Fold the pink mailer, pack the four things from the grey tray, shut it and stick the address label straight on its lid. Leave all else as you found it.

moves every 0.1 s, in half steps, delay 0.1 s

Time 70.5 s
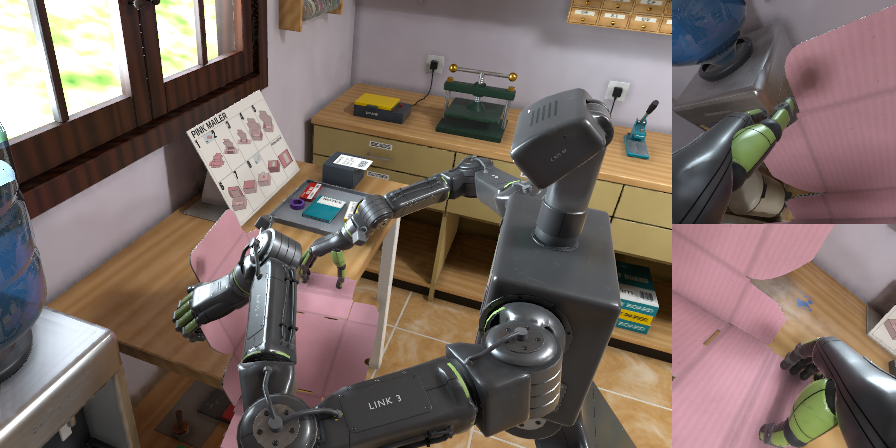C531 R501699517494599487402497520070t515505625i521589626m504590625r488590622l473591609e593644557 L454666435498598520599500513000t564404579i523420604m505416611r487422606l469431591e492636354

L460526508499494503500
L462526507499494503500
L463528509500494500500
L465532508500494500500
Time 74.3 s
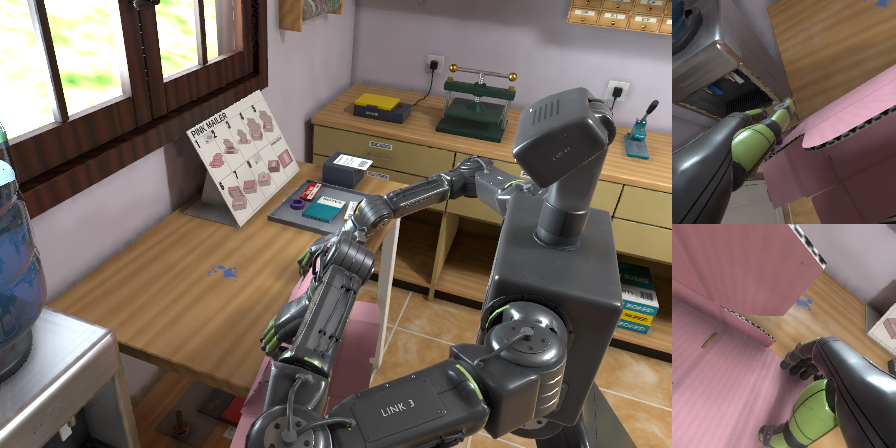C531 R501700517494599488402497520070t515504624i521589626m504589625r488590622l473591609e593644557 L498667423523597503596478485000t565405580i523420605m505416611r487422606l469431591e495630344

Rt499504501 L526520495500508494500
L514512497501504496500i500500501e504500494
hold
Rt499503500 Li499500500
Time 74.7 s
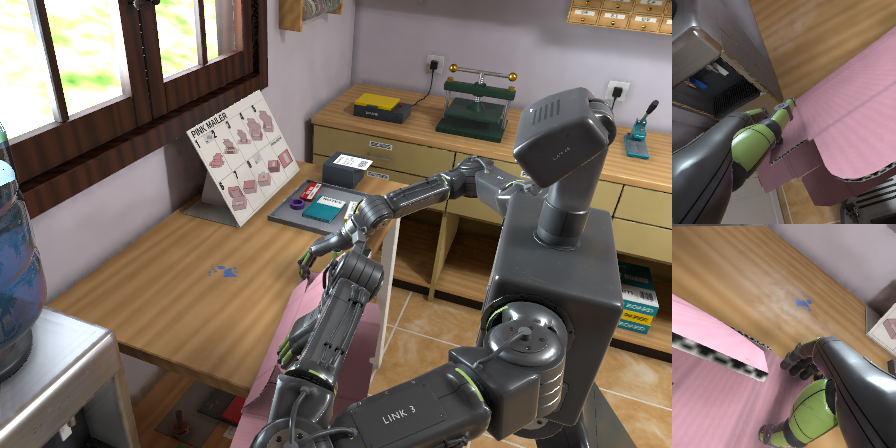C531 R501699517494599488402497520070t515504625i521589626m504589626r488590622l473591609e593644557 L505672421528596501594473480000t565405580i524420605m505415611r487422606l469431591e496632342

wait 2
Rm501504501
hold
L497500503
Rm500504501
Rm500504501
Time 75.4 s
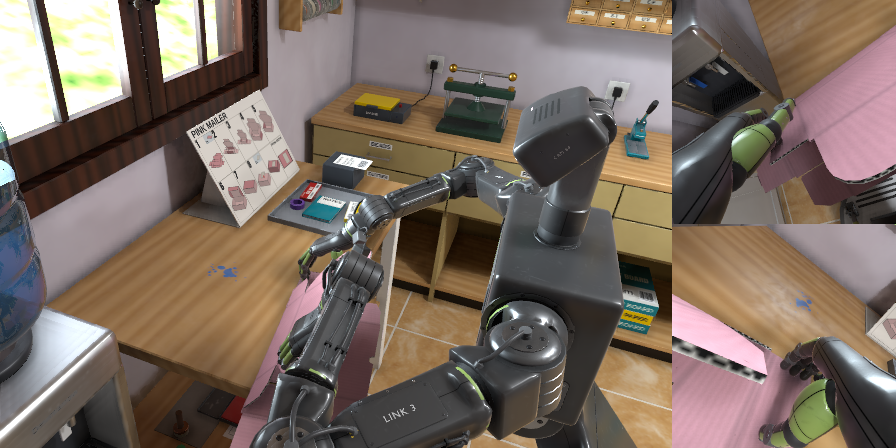C531 R501699517494599488402497520070t515504625i521589626m504589626r488590622l473591609e593643557 L504672422528596501594472480000t565405580i523420605m505416611r487422606l469431591e496632342

Rm500504500
Rt499503500
Rm501504500 L501504502499500498500
L508514504499504496500
Rt499503500m501504501 L513524508498506494500m501501500
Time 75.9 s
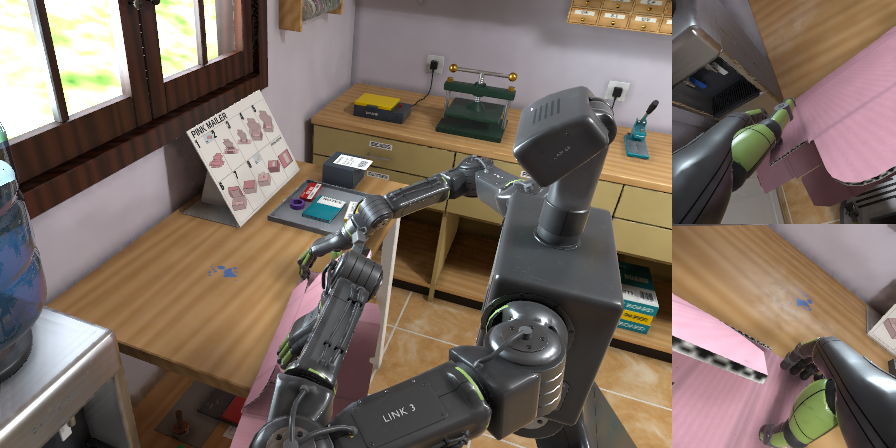C531 R501700517494599487402497520070t515504624i521589626m504590625r488590622l473591609e593643557 L504672422529596501594472480000t565405580i523420605m505416611r487422606l469431591e496632343

L514532514497508492500
L510536522498508494500
L506536530
L506534534501502504500m500499501
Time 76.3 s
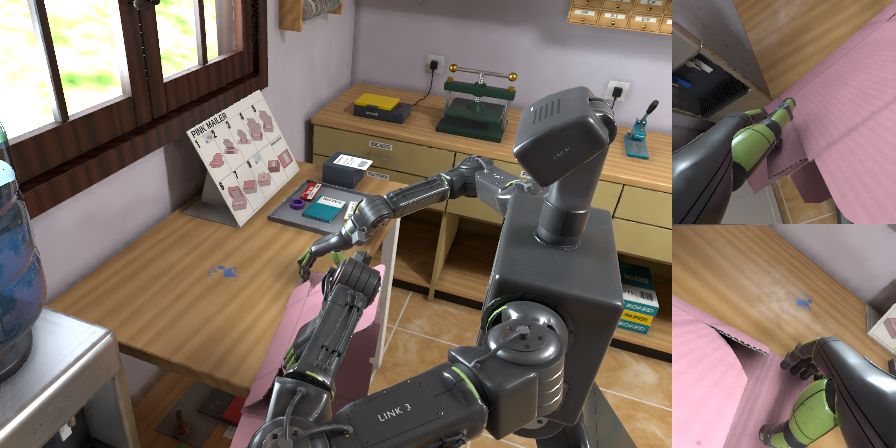C531 R501700517494599488402497520070t515504624i521589626m504590625r488590622l473591609e593643557 L507679425533594497591468476000t565405580i523420605m505417611r487422606l469431591e494637347

L503534537502500506500
L501536538502500506500
L500536536502500506500
L500534536502500506500m500497502
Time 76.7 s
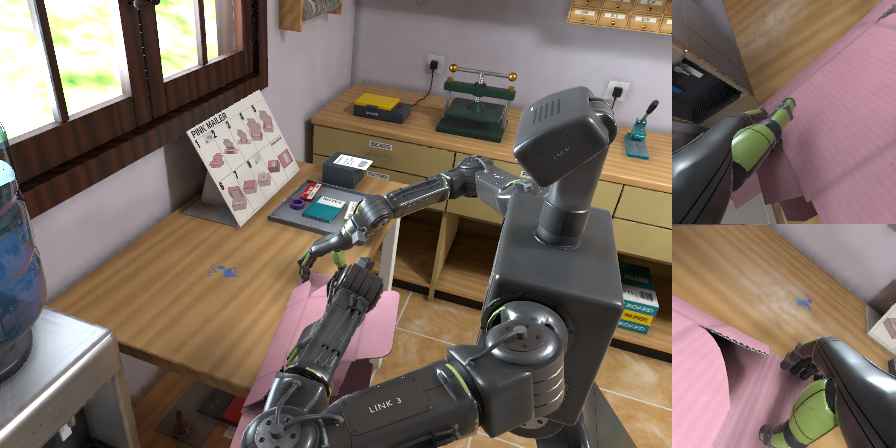C531 R501700517494599488402497520070t515504624i521589626m504590625r488590622l473591609e593643557 L508686432529596498592471475000t565405580i523420605m505418610r487422606l469431591e493641353

Rm500504502 L500534540502500506500
L498534541504502505500
Rm500503502 L492538531503502503500m501496501e499516522
L486538520501500504500
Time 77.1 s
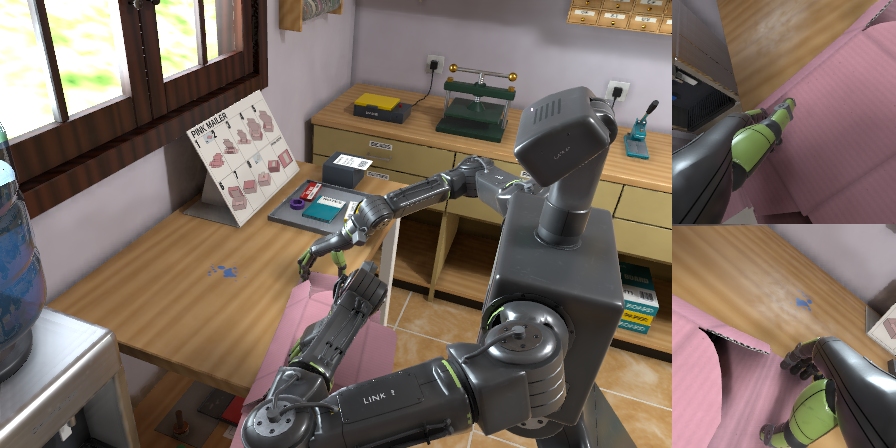C531 R501700517494599488402497520070t514505624i521589626m504590625r488590622l473591609e593643557 L507692440524597500594477475000t565405580i523420605m504418611r487422606l469431591e492645361

Rm501502501 L484538510501502502500m502492503
Rt501501501 L486536507m502488504
Rt501499500m501500500 L489532504m502486505
Rm501499500 Lm502486505
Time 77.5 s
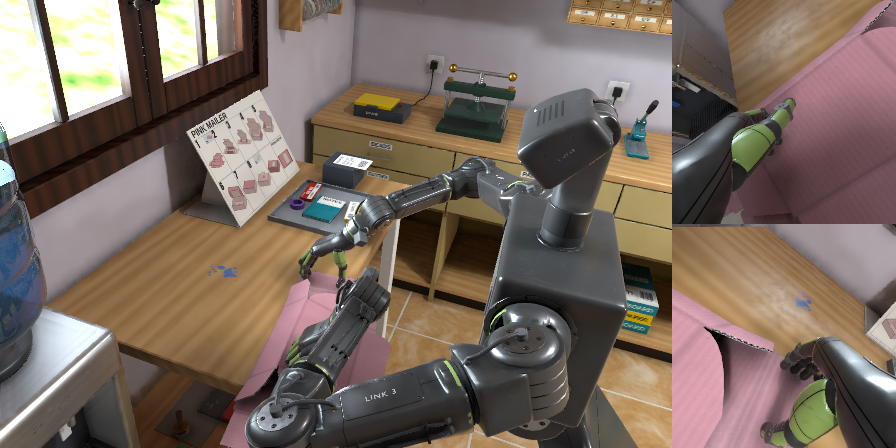C531 R501699517494599488402496520069t515507624i521589626m504592626r488590622l473591609e593644557 L505696442517598502595484475000t565405580i523420605m504423608r487422606l469431591e492647363

Rm501499500 L498524501499502490500m503485505
Rt500499500 L496522501m503484505
Rt500498501m501498501 L496522501m503483505
Rm501498501 Lm502486504r500499500
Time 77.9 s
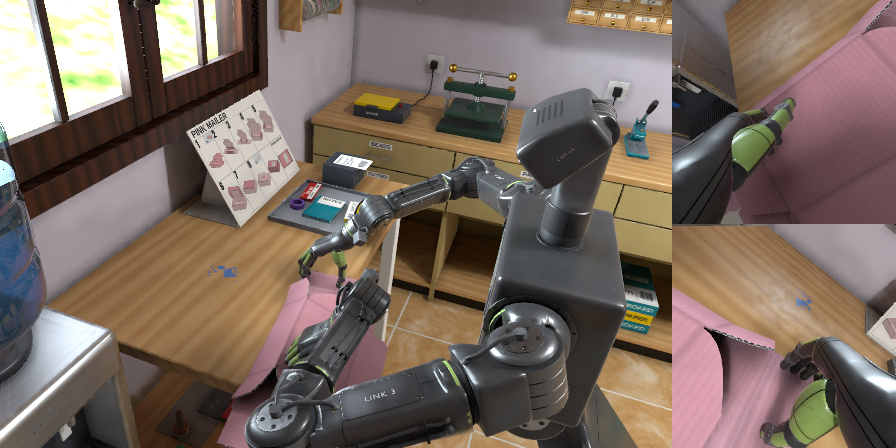C531 R501700517494599488402497520069t515506624i521589626m504592625r488590622l473591609e593644557 L505696442516599502596485475000t565405580i523420605m505418610r487422606l469431591e492647363

Rm501498501
Rt500498500
Lm502492503
Rm500498500
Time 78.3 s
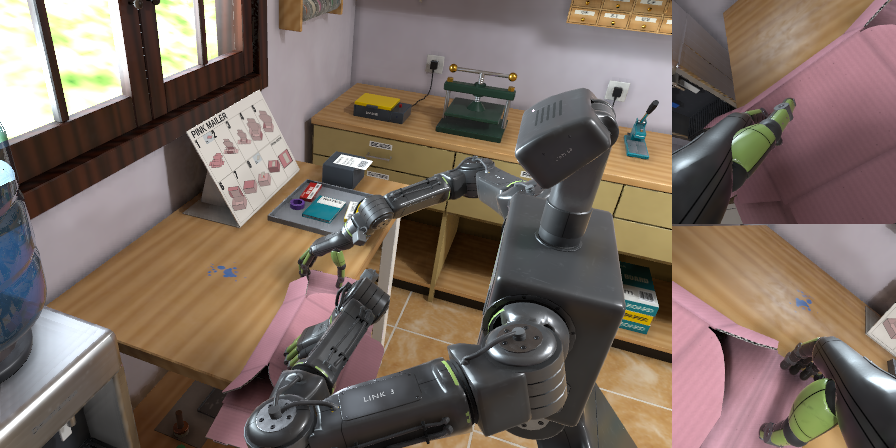C531 R501699517494599488402497520069t515506625i521589626m504590626r488590622l473591609e593644557 L505696442517599502595484475000t565405580i523420605m505413612r487421606l469431591e492647363

Lm501494503
Rm500498500 Lm501494502
Lm501495502
Rt500497499 Lm501495502
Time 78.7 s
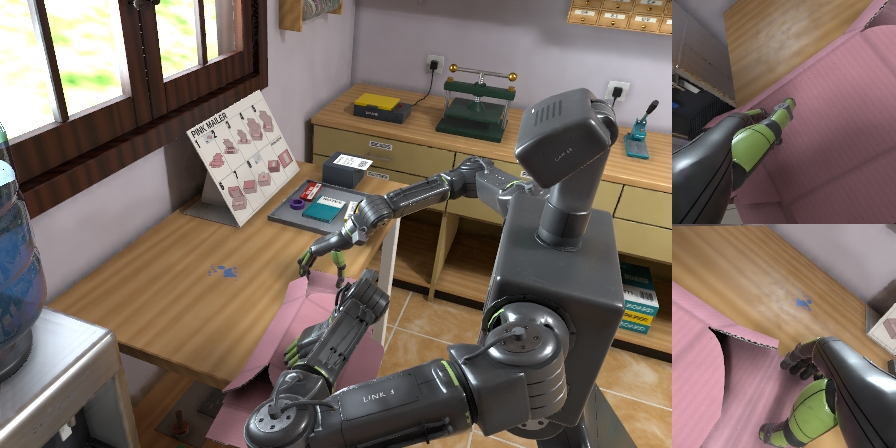C531 R501699517494599487402497520069t515505625i521589626m504590625r488590622l473591609e593644557 L504696442517599502595484475000t565405580i523420605m505414612r487421606l469431591e492647363

Lm501495502
Rm500497500 Lm501496502
Rt500497500 Lm501496501
hold
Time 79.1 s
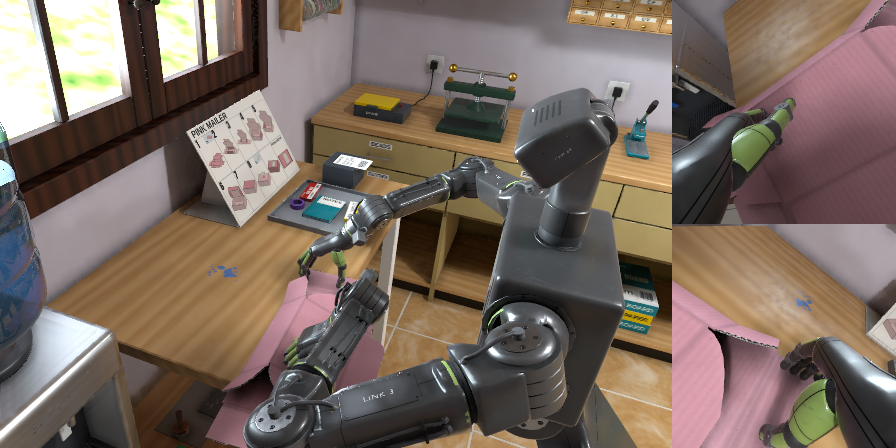C531 R501700517494599488402497520070t515505624i521589626m504590625r488590622l473591609e593644557 L504696442517599502595484475000t565405580i523420605m505415612r487421606l469431591e492647363

Lm501496501
hold
hold
L497514499m500496502
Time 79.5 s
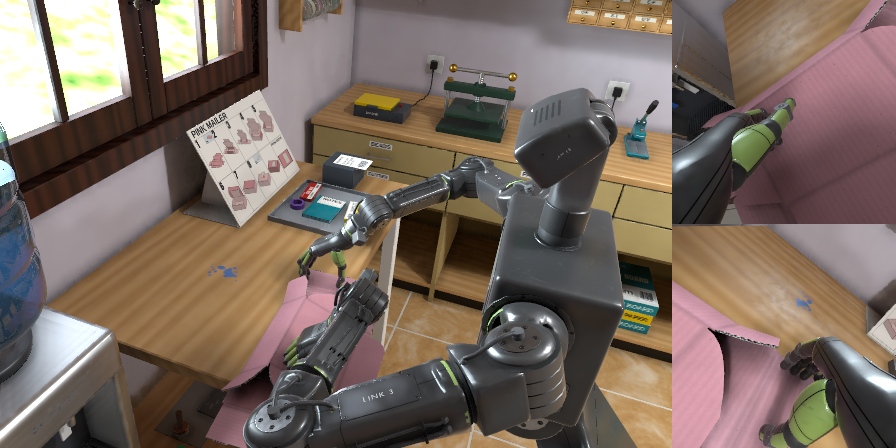C531 R500700517494599487402497520070t515504624i521589626m504590625r488590622l473591609e593644557 L504697442517599502595484475000t565405580i523420605m505416611r487421606l469431591e492647363

Rm500497501 L497510499
L497504499
L499498498
L499494498
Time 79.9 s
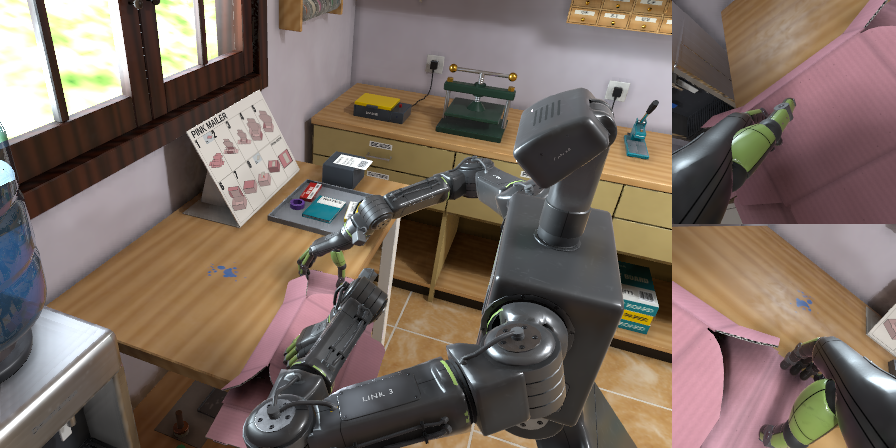C531 R500700517494599487402497520070t515504624i521589626m504589625r488590622l473591609e593644557 L504696442518598502595483474000t565405580i523420605m505416612r487421606l469431591e492647363

Rt500498501 L497490497497502492500m500497501
L490486491497504492500
L482480481499508490500m500499500
L476474468499510490500
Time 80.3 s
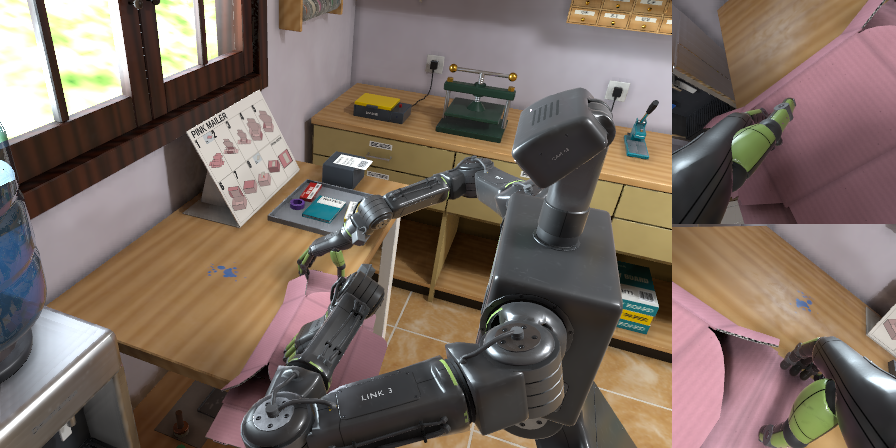C531 R500699517494599487402497520070t515504625i521589626m504589625r488590622l473591609e593644557 L504694442521598500594480473000t565405580i523420605m505414613r487421606l469431591e492645362

L477472459497510491500m500500499
L485472459497506491500
Rt500499500m500499501 L493472462497504492500m500501499
Rm501500501 L497468467498502494500
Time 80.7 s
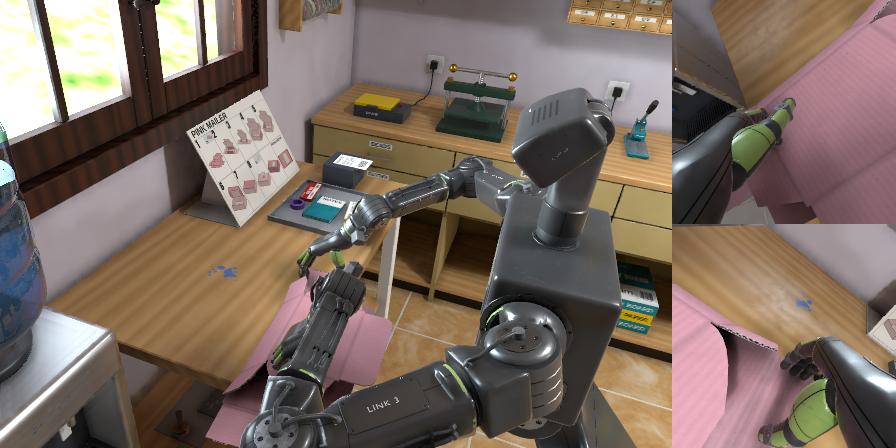C531 R500699517494599487402497520070t515503625i521589626m504588625r488590622l473591609e593644557 L500688434528596497591473467000t565405580i523420605m505414612r487421606l469431591e493641352

Rt501500499 L499466467498500494500
L495466463498498494500m500501500
L491466463e512472464
Rm500500501 L491464469499498498500
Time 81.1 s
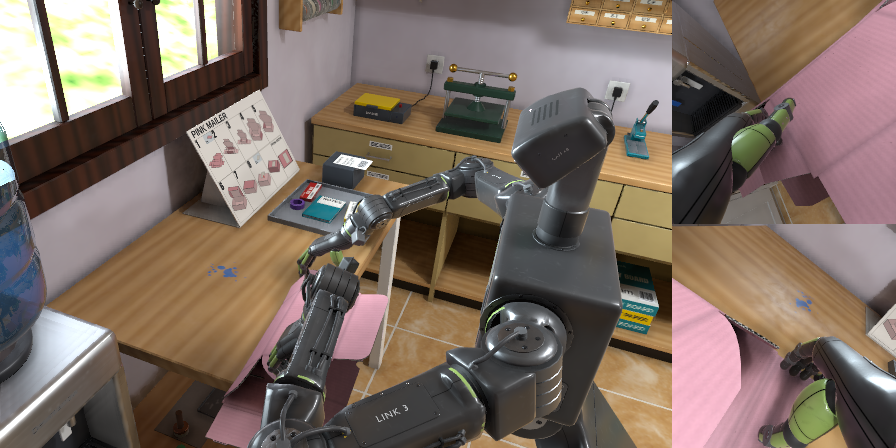C531 R500700517494599488402497520070t515503624i521589626m504588625r488590622l473591609e593644557 L499681426532595496589469467000t565405580i523420605m505415611r487421606l469431591e495636344

Rt500501500m500501500 L491462480500496500500
L484460491500492506500
L475462501501490510500
Rm500500501 L466466506503490509500
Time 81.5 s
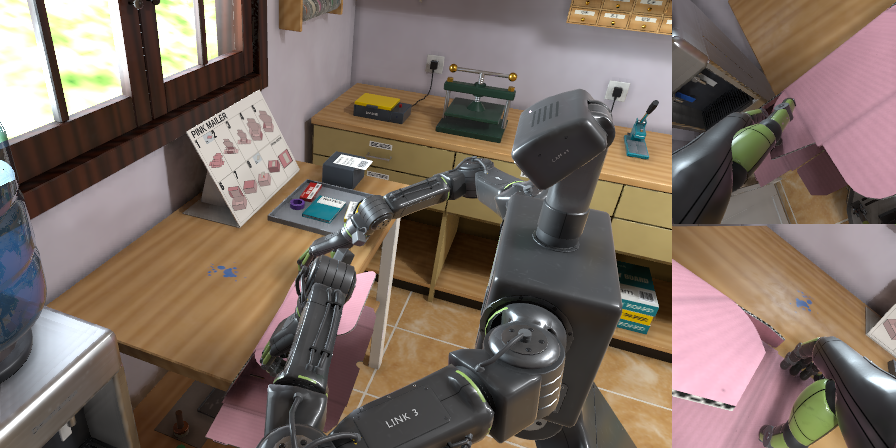C531 R500700517494599488402497520070t515504624i521589626m504589625r488590622l473591609e593644557 L497673422530595497591470471000t565405580i523420605m505416611r487421606l469431591e497631340

Rt500501501 L461470510503490509500
L460474512504488511500
L461480516504486511500
L461482516506486511500
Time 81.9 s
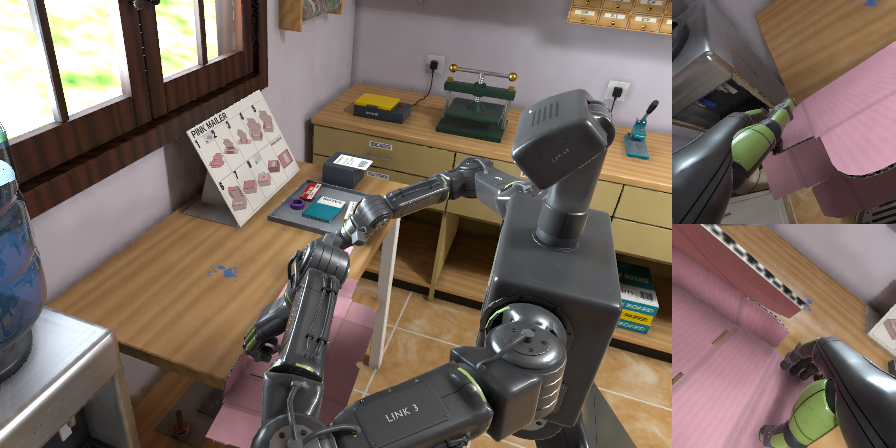C531 R500700517494599488402497520070t515504624i521589626m504589625r488590622l473591609e593644557 L489667423523597502595478477000t565405580i523420605m505416611r487421606l469431591e496629341

L461484516506486511500
L459486517508486510500
L461490516508486510500
Rm500500502 L469494513507488508500
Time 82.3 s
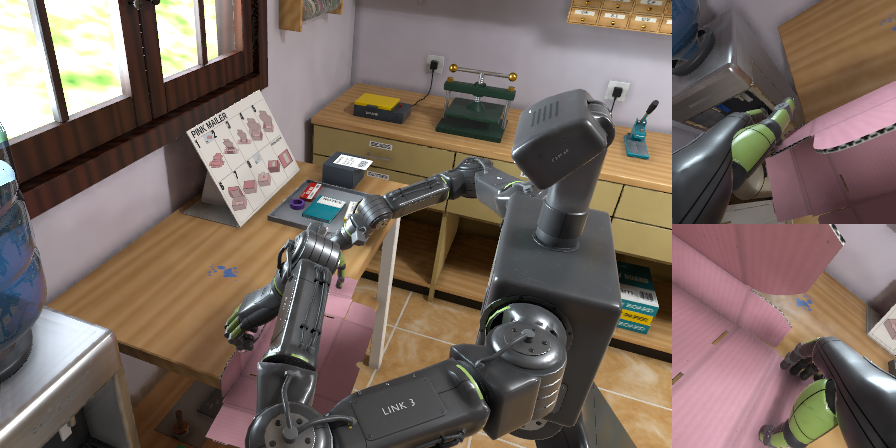C531 R500700517494599487402497520070t515504624i521589626m504589625r488590622l473591609e593644557 L480663427515599508598486487000t565405580i523420605m505416611r487421606l469431591e495628344

L483498510505492507500
L491500505
Rm500501501 L498500501
hold
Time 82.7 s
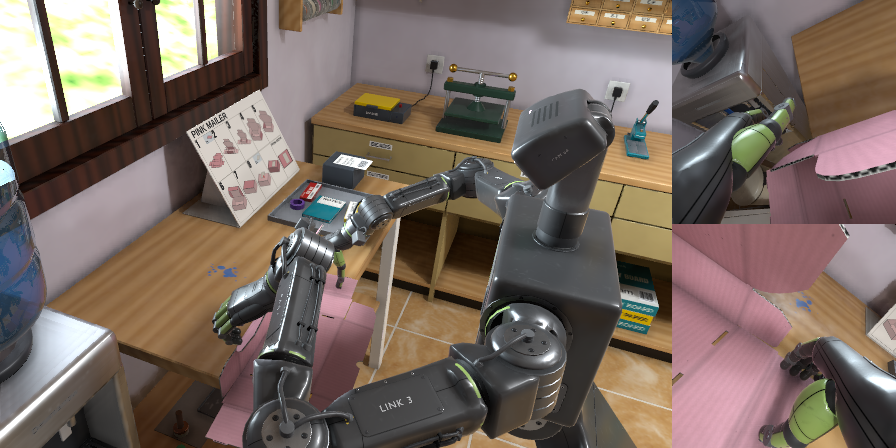C531 R500699517494599488402496520070t515504624i521589626m504589626r488590622l473591609e593644557 L475663430510599513599491493000t565405580i523420605m505416611r487421606l469431591e494629346

hold
Rt501502501m500501501
hold
L502498499
hold
Rt501501500m500502501
hold
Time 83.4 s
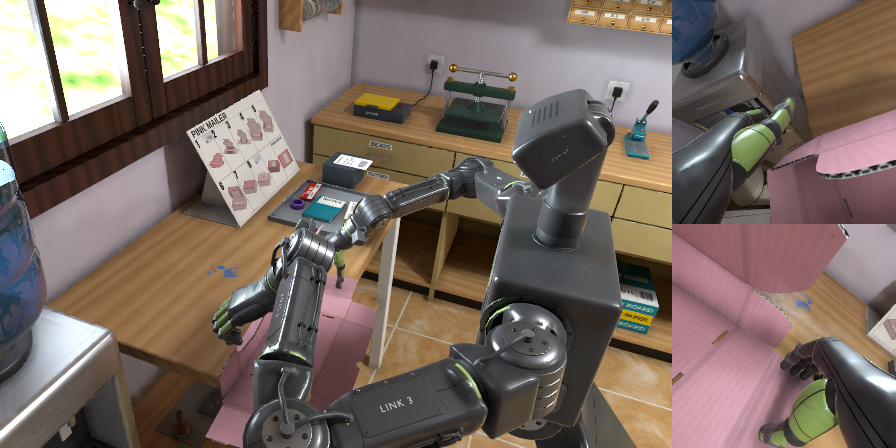C531 R500699517494599488402497520070t515504625i521589626m504589626r488590622l473591609e593644557 L475663429510599513599491493000t565405580i523420605m505416611r487421606l469431591e494629346

Rt501501499
Rm501502500
R506514498e501496497 L500492500e501486497
R506498498t501502500e501482497 L500476500e501470497
R504476499e502466499 L500460500e501458497
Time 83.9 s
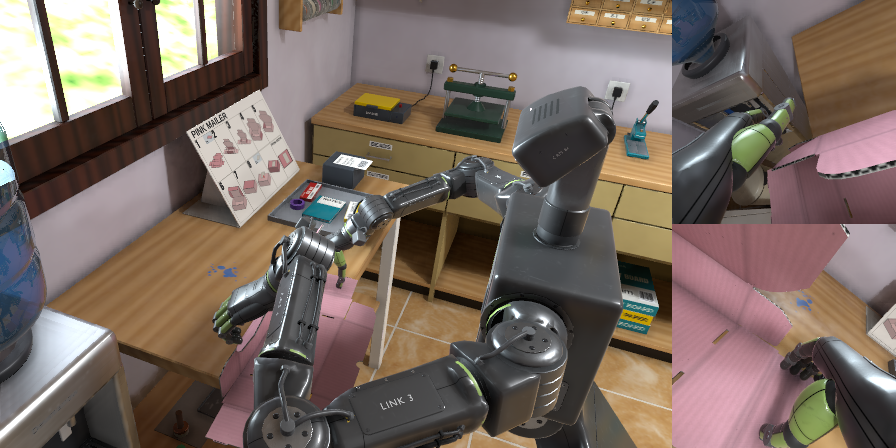C531 R501700517495599488402497520070t515505624i521589626m504591625r488590622l473591609e593644557 L475661429510599512599491493000t565405580i523420605m505416611r487421606l469431591e494628346

R501454497t500499500m500499500e500456500 L502450499e500454500
R503444497e501452502 L504444499e500452500
R503450497m499498500e500456500 L504450499e500458500
R504464499e499462498 L504466499e500464500
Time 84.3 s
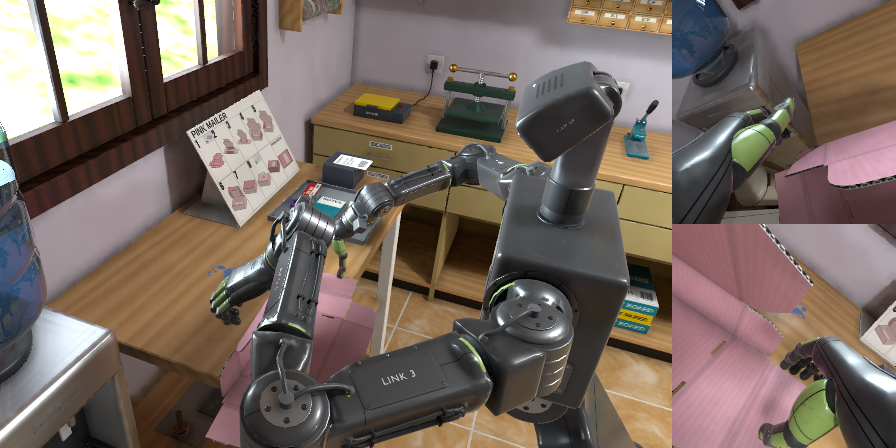C531 R501691517495599487402498520070t516505624i521589626m505590625r488590622l473591609e593635557 L475651430510599513599491493000t565405580i523420605m505416611r487421606l469431591e494618346

R502482499 L502484499
hold
L501500497
L501494497
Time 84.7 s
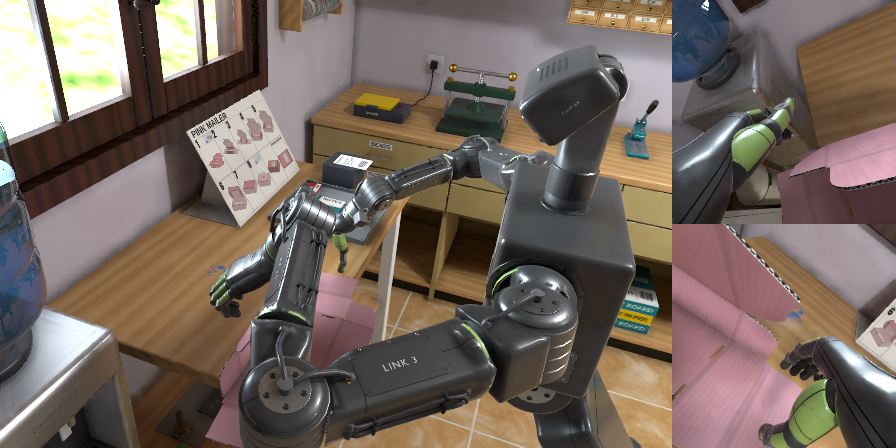C531 R501688517495599487402498520069t516505624i521589626m504589625r488590622l473591609e593630557 L475648430510599512599491493000t565405580i523420605m505416611r487421606l469431591e494613346

R502494499
hold
R497498499 L499498498 B499499500
R496498499 L496498499 B498498501
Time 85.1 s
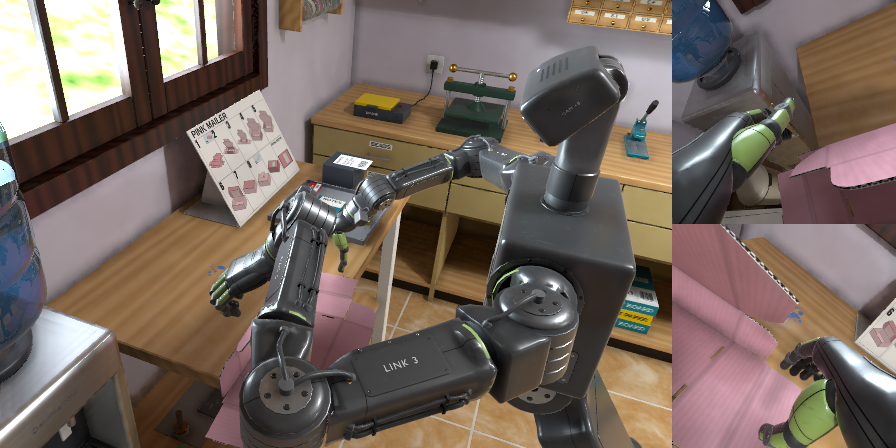C531 R501687517495599487402498520069t516505624i521589626m504589625r488590622l473591609e593630557 L475648430510599512599491493000t565405580i523420605m505416611r487421606l469431591e494613346

R495498498500502500500 L491498499500502500500 B496496503
R493496498 L487498500 B494495504
R490496497500502500500 L483498500502502499500 B492493505
R487498498 L481496500 B490492506
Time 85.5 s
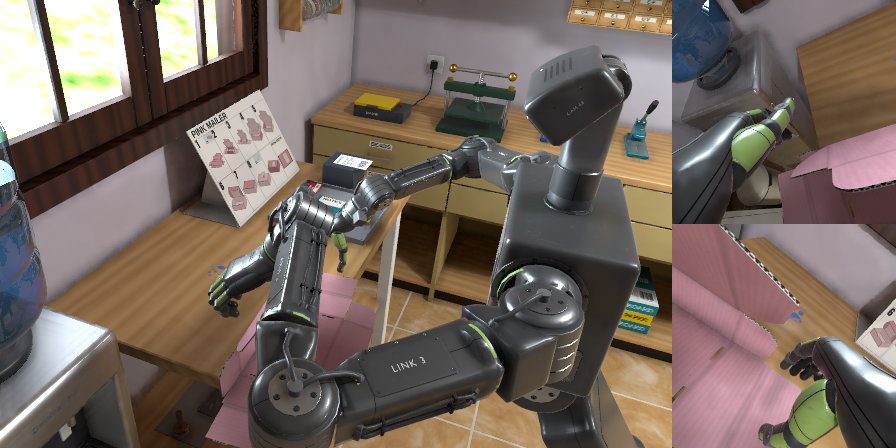C531 R501687517495599487402498520069t516505624i521589626m504589625r488590622l473591609e593630557 L474648430510599512599491493000t565405580i523420605m505416611r487421606l469431591e497613346

R485498499501504502500 L478498499500502500500 B489491507
R485498499 L477498501 B489490507
R482498497500504500500 L473498503501504502500 B489490507
R480498498 L473498502 B489490507
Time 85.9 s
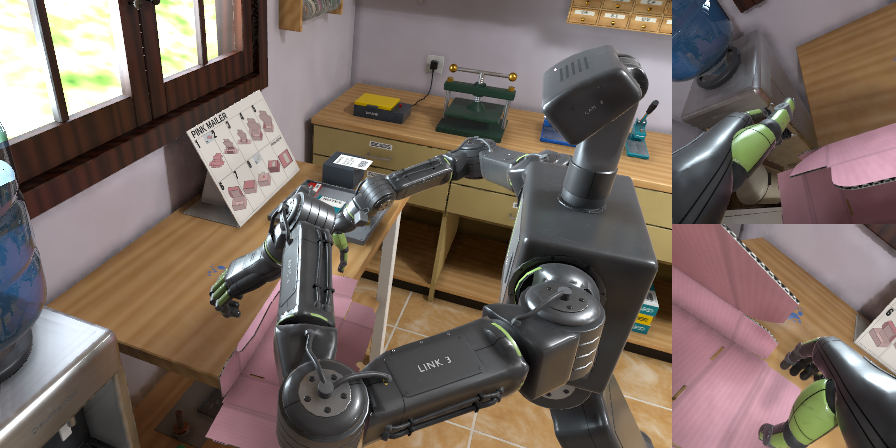C531 R501687517495599487402498520069t516505624i521589626m504589625r488590622l473591609e593632558 L475648429510599513599490493000t565405580i523420605m505416611r487421606l469431591e504613346

R484498497500502500500 L475498500500502500500 B489490507
R486498496 L477498499500502500500 B490491507
R487498498500502500500 L479498500500504500500 B491492506
R487496498 L483498499 B492493505
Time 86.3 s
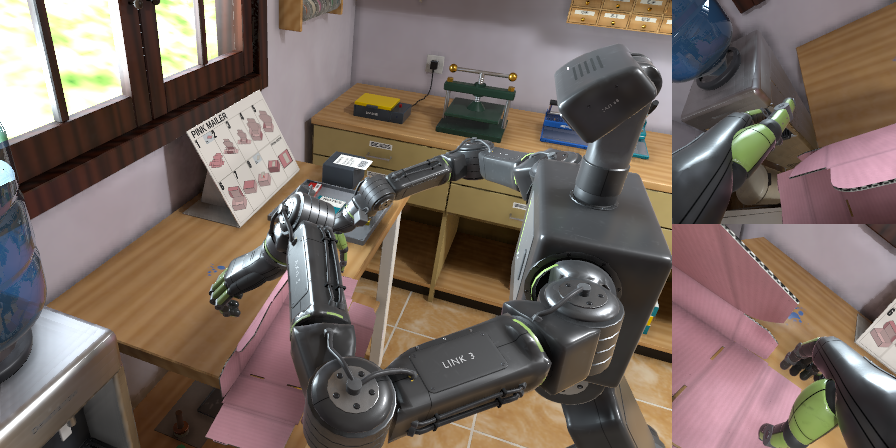C531 R501687517495599487402498520069t516505624i521589626m504589625r488590622l473591609e592633559 L475648430510599513599491493000t565405580i523420605m505416611r487421606l469431591e511614347

R489496497501502502500 L487500498 B493494504
R495498497501502502500 L491498498 B495496503
R499498498 L495498497
R499498498 B499499500
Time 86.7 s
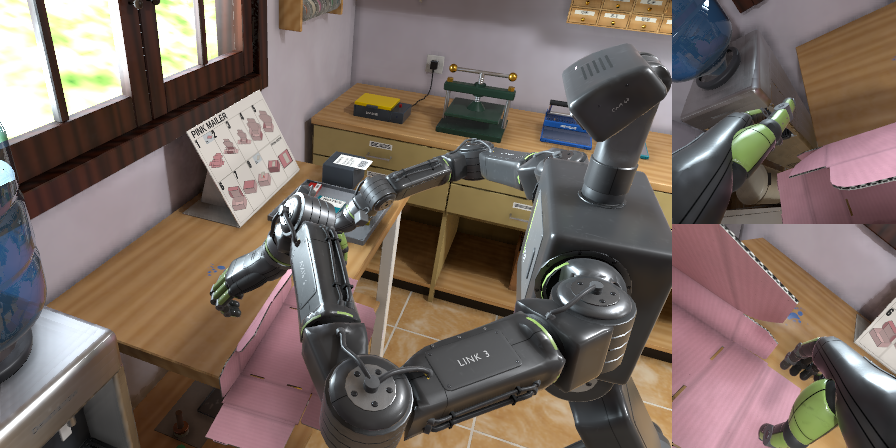C531 R501687517495599487402497520069t516505624i521589626m504589625r488590622l473591609e592633560 L475648430511599513599490493000t565405580i523420605m505416611r487421606l469431591e515614348

hold
hold
hold
R508498493504494501500 L501496481499506502500
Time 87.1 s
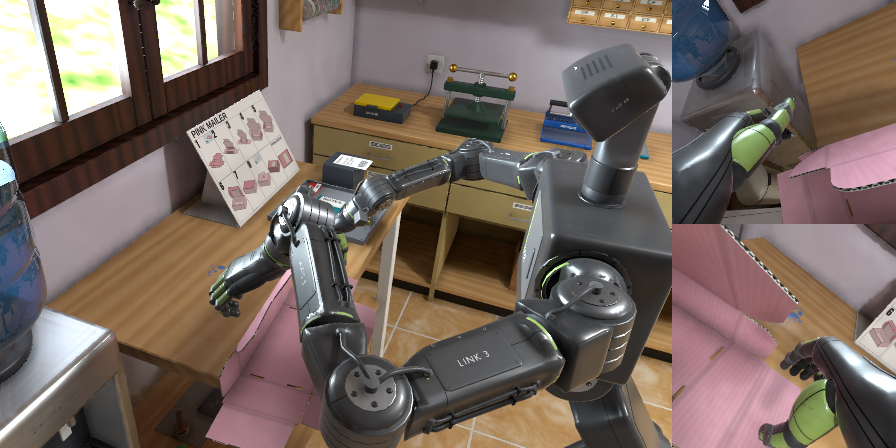C531 R501687517495599487402498520069t516505624i521589626m504589625r488590622l473591609e592633560 L475648430511599513599490493000t565405580i523420605m505416611r487421606l469431591e515614349

R513498488509488502500 L497496461495514506500
R518498482513482502500 L497498447492520509500
R521500479518476503500 L504500441491526511500
R520502475518474503500 L514506448494528514500
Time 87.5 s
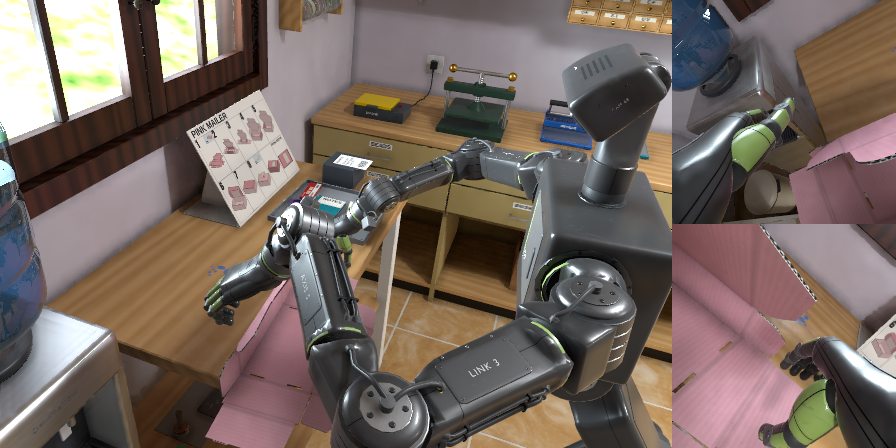C531 R504688515494600494401495510069t516505624i521589626m504589625r488590622l473591609e593633560 L474648421507599507598495482000t565405580i523420605m505416611r487421606l469431591e519614342

R517502474518474503500 L528512459498528515500
R514502475520472503500 L548526465501528516500
R511502474520472503500 L563538467501528518500
R509502472518474503500 L569542472504526520500
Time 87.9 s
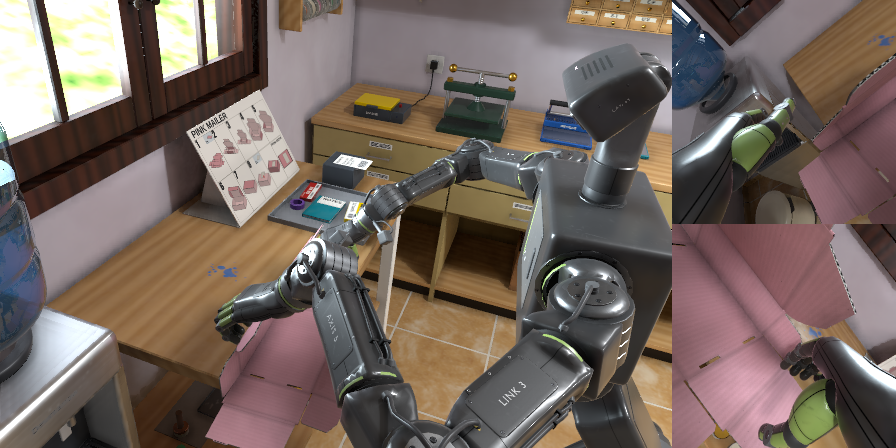C531 R507688510492599507401493488069t516505624i521589626m504589625r488590622l473591609e593633560 L481652412496600505592506461000t565405580i523420605m505416611r487421606l469431591e528616329

R507502473518474503500 L568540476506526519500
R507504473518474503500 L562540484510524520500
R504504472518474503500 L555540490514520521500
R502504472520474503500 L551540498518518520500
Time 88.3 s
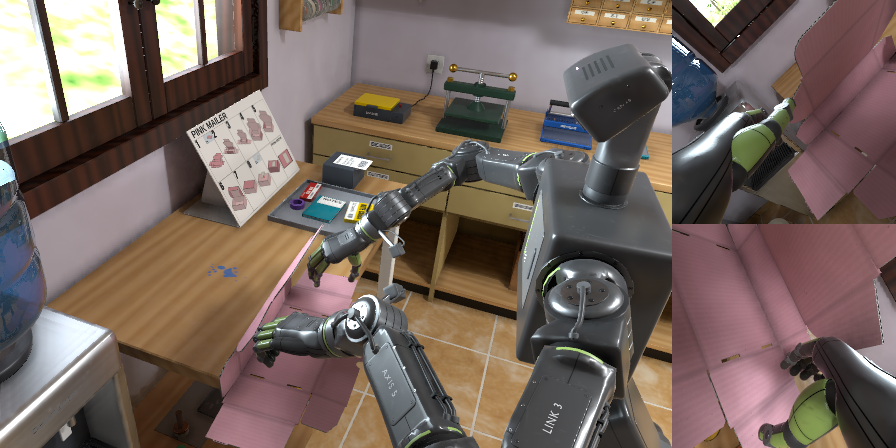C531 R508689504487598518405493468069t516505624i521589626m504589625r488590622l473591609e590634559 L494661408482598513581522446000t565405580i523420605m505416611r487421606l469431591e544617316

R500504473520474503500 L551538504518520518500
R499504475518474503500 L551536512518520518500
R499504475515474502500e477494492 L549536519518518520500
R496506472513474502500 L547536524518518520500
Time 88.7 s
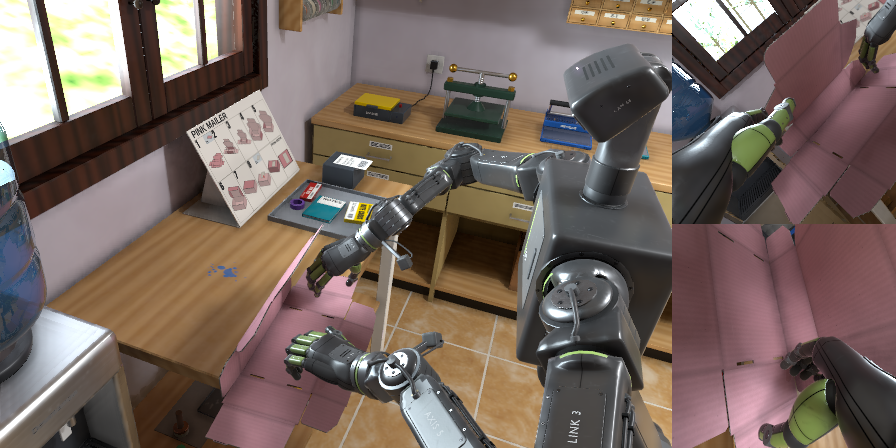C531 R507690499481594528414497450069t516505624i521589626m504589625r488590622l473591609e585635557 L504669410471591529569541440000t565405580i523420605m505416611r487421606l469431591e555616310

R494504471510472505500 L546534528516520520500
R486502465506470507500 L540530530513518517500
R479502462504470507500 L531522527510512514500
R471504458504470507500 L515512516507506508500
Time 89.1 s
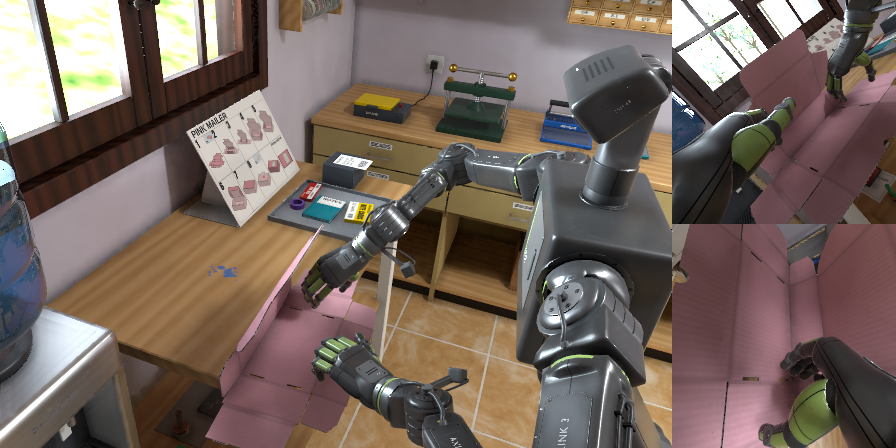C531 R504692492471591530426499432069t516505624i521589626m504589625r488590622l473591609e581634555 L513677416465583542554555437000t565405580i523420605m505416611r487421606l469431591e556621310

R469506459504470507500 L506502507
R469506459504468507500
R472504462504468507500
R474504468504468507500
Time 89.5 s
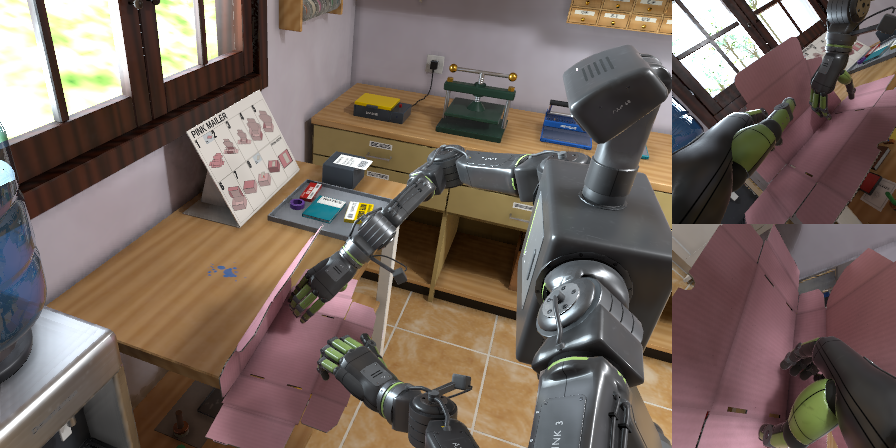C531 R496693483460588525444498417069t516505624i521589626m504589625r488590622l473591609e574634551 L514678418463582545552558437000t565405580i523420605m505416611r487421606l469431591e556623311

R478506475504470507500e473478485
R485508484504474505500 Le504504499
R490510488501482504500
R494512493501490502500
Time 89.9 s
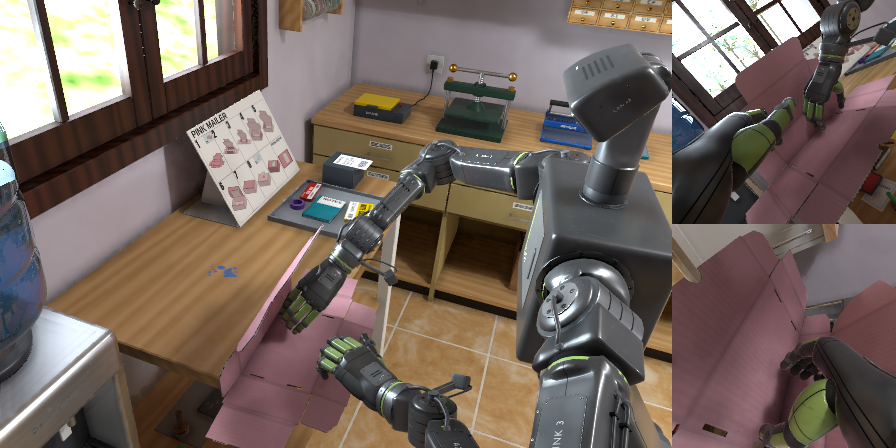C531 R491695478452586518463499407069t516505624i521589626m504589625r488590622l473591609e568630547 L514678418463582545552558437000t565405580i523420605m505416611r487421606l469431591e556623311

R494508495500494500500
R497512497
R498516501499498498500
R500516500
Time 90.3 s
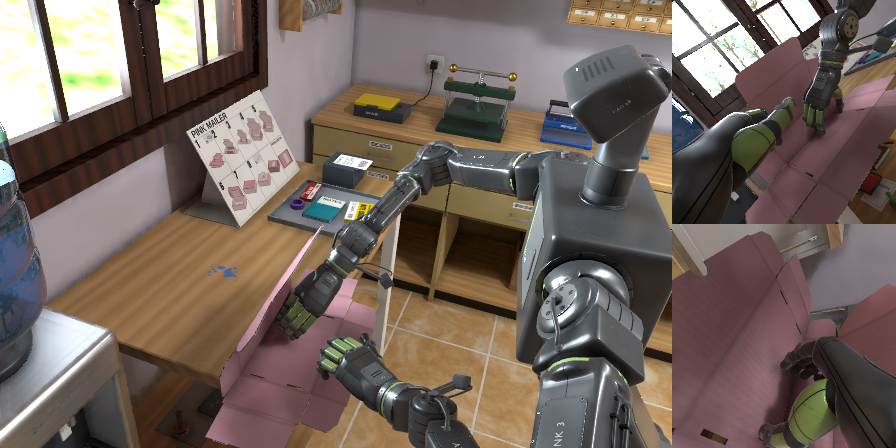C531 R490698476451586516466499406069t516505624i521589626m504589625r488590622l473591609e566630546 L514678418463582545552558437000t565405580i523420605m505416611r487421606l469431591e556624311

R500510500500498500500
R502508501499498496500
R501508502498498492500i501501500
R499508502498498486500
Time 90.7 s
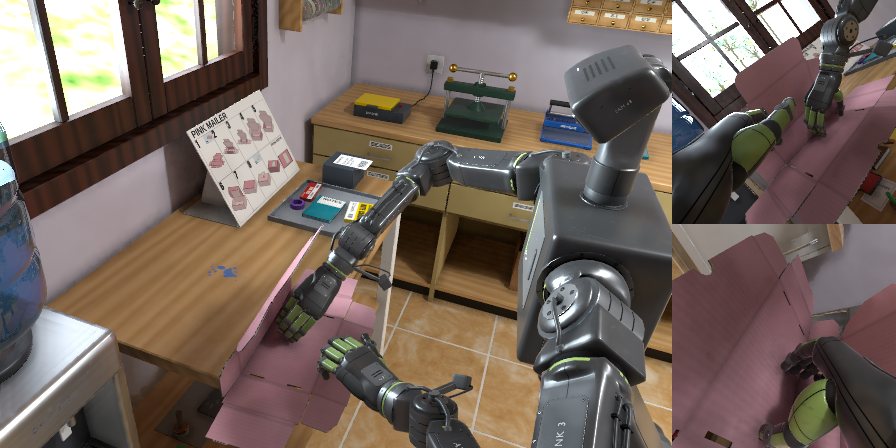C531 R489699476452587514468498405069t516505624i520588626m504589625r488590622l473591609e565630545 L514678418463581545552558437000t565405580i523420605m505416611r487421606l469431591e556624311

R497508505497500482500i502502500
R497508505497500482500i502503500
R497510505499498482500
R497510505498498480500
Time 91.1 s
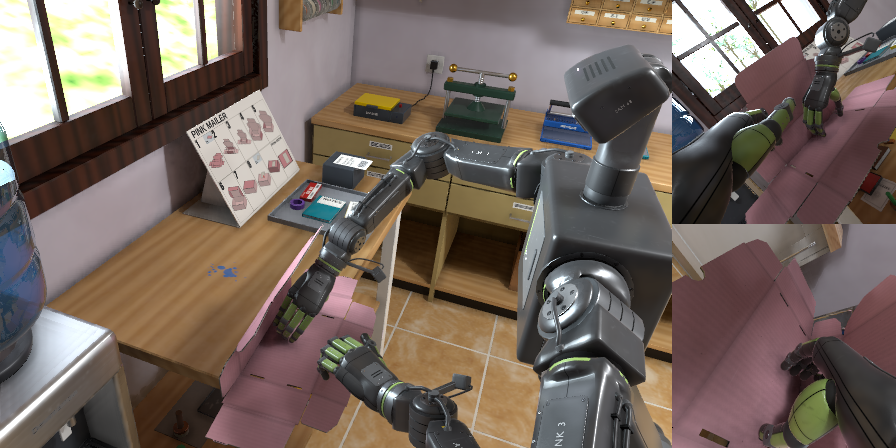C531 R489699476462592510469497405069t516504624i520588625m504589625r488590622l473591609e562624543 L514678418463581545552558437000t565405580i523420605m505416611r487421606l469431591e556624311

R497510505498498478500i502503500
R497512503498498480500
R497512503498498480500
R499512504498498480500i502503500
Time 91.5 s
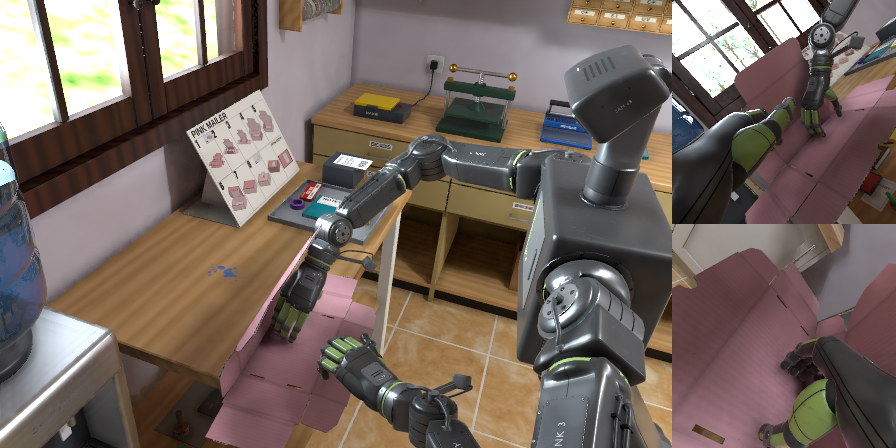C531 R488699476474597506470498404069t516504624i521588625m504589625r488590622l473591609e559625541 L514678418463581545552558437000t565405580i523420605m505416611r487421606l469431591e556624311

R499512502498498480500
R499514502496498480500t499500501
R501514502496498480500i501503500
R499514504496498480500
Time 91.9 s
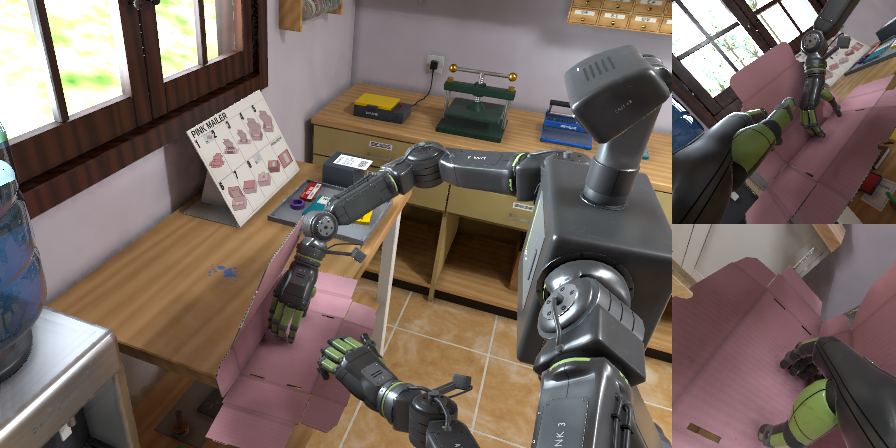C531 R487700476488599502471498404071t516503624i522590625m504589625r488590622l473591609e557628538 L514678418463581545552558437000t565405580i523420605m505416611r487421606l469431591e556624311

R500514506495498483500t499501500
R500514506496498485500
R502514506497498488500i499499500e491508482
Rt497502500i499498500
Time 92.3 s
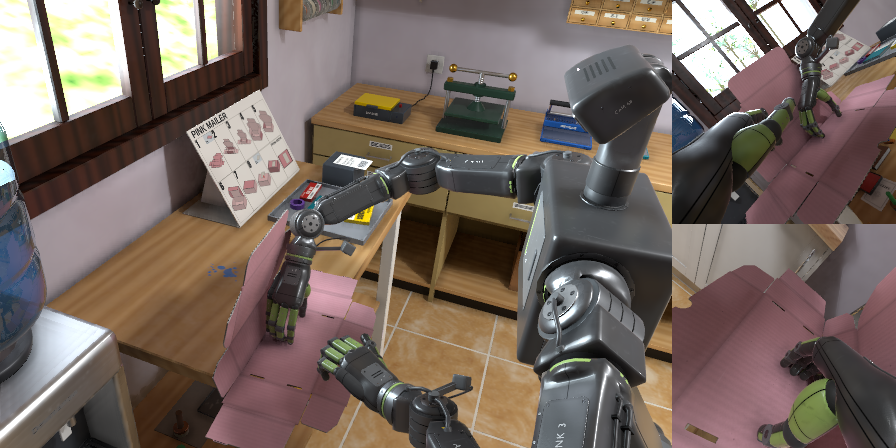C531 R487700476500600499472499404072t516503624i522591625m504589625r488590622l473591609e554630533 L514678417463581545552558437000t565405580i523420605m505416611r487421606l469431591e556624311

R504514505499500496500i499498500m500501501
hold
hold
Rt496502500
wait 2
Rt496503500 L501498504
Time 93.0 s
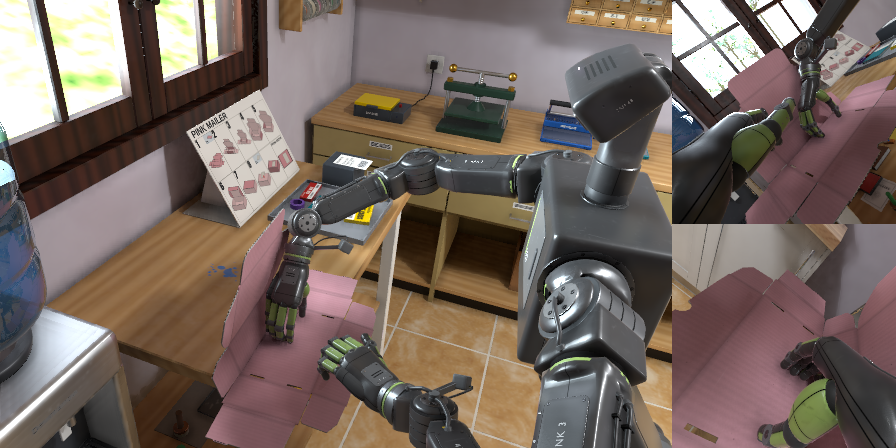C531 R487700476502600498472498404071t516503624i521590625m504589625r488590622l473591609e554630532 L514678418463581545552558437000t565405580i523420605m505416611r487421606l469431591e556624311

hold
Rt495503500
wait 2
Li500499501
Lt510516510i500495509m500498502r500500501
Rt494504499 Lt509547530i499487518m499495506r500494507l500497505
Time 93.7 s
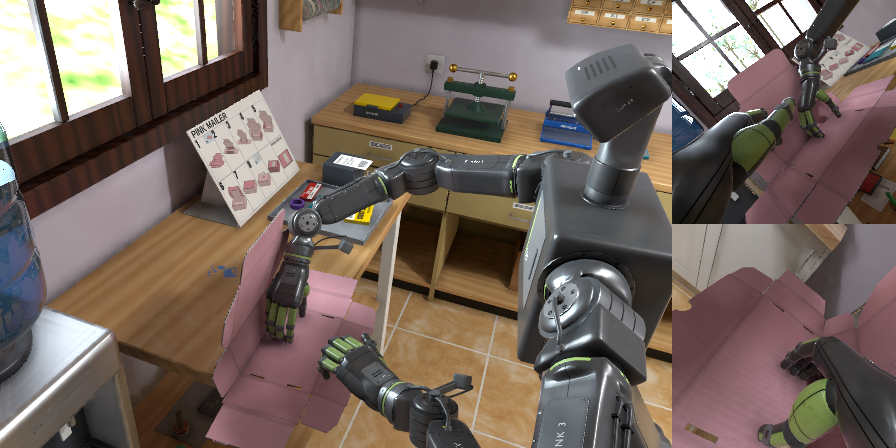C531 R487700476502600498472498404071t516504624i521590625m504589625r488590622l473591609e554630532 L514677418463581545552558437000t565405581i523419606m505416611r487421606l469431591e556624311

Lt485575541i499479516m499485512r500484513l502486513
Rt495504500m500501502 Lt443589531m499484510r501479513l502469511
Lt449561514i499494502r501483507l502467502
Lt465532499i499500501m500494502l502484499
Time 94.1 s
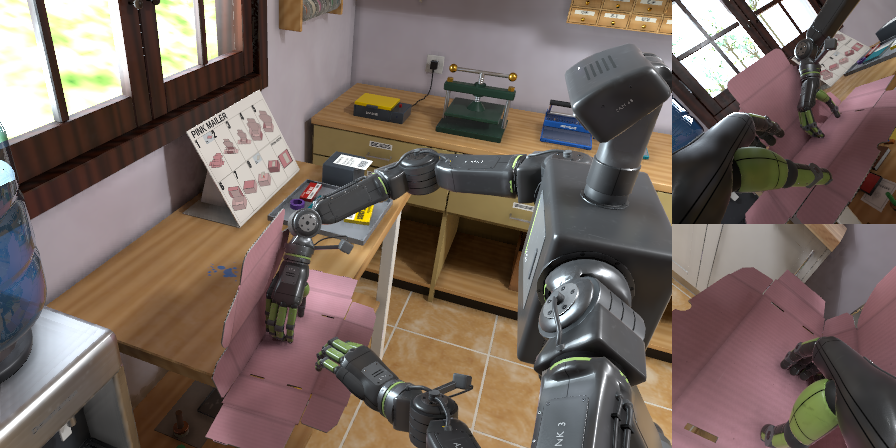C531 R487700477502600497472498404070t513505624i521590625m504589625r488590622l473591609e554630532 L514678418463581545552558437080t538493626i522397624m504399624r487401621l470405604e556624311

Rt498502500 Lt488512497i499499500m500496501r500495501l502498500
Lt493505499i500497500m500497501l501501501
Lr500498500
Rt499502500
